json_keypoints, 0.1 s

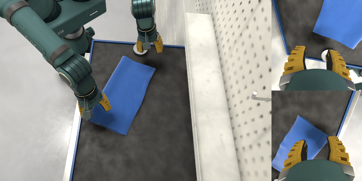R 693 -262 85, 31 -3 -95, -36 -93 -9, 51. L 629 66 87, 25 11 -96, -78 -57 -26, 52. Camera 907 -334 713, -26 33 -91, 68 73 7
{"right": {"points": [655.3, -258.7, 198.8, 705.5, -229.2, 88.0, 679.8, -295.4, 81.6]}, "left": {"points": [599.7, 52.5, 202.4, 601.3, 45.4, 77.4, 657.2, 86.3, 96.4]}}

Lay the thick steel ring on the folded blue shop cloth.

{"right": {"points": [625.7, -201.1, 200.6, 670.5, -178.2, 86.2, 641.0, -241.6, 83.4]}, "left": {"points": [602.0, 72.8, 195.8, 604.8, 61.9, 71.3, 657.0, 105.9, 88.5]}}
